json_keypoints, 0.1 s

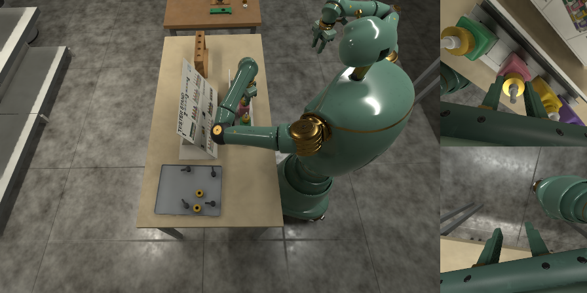R 361 -314 223, 0 0 -100, -94 35 0, 40. L 434 135 149, 0 0 -100, 97 -26 0, 35. Base. Camera -18 704 1071, 34 -30 -89, -70 -71 -3
{"right": {"points": [361.2, -314.2, 342.6, 388.7, -324.5, 222.5, 332.8, -303.6, 222.7]}, "left": {"points": [433.7, 135.1, 268.9, 460.4, 127.7, 148.9, 407.2, 141.9, 148.8]}, "base": [0.0, 0.0, 0.000]}

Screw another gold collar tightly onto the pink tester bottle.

{"right": {"points": [361.3, -314.0, 342.6, 388.9, -324.4, 222.4, 333.0, -303.5, 222.7]}, "left": {"points": [434.3, 135.0, 268.4, 467.7, 126.0, 148.4, 400.9, 143.3, 148.4]}, "base": [0.0, 0.1, 0.000]}
